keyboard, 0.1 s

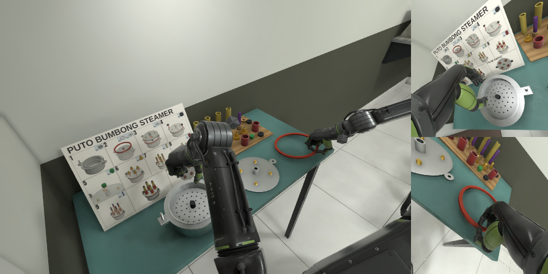R 433 627 656, 0 100 0, -69 0 73, 0, tips 18 35 106, 19 53 108, 7 46 63, -10 42 56, -22 42 51. L -72 453 399, 0 100 -1, 77 0 -64, 36, tips 15 -21 124, 24 -72 125, 7 -72 125, -10 -40 66, -21 -39 60. Base. Camera 1470, -4 62 78, 100 6 0

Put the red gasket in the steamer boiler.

L> x1
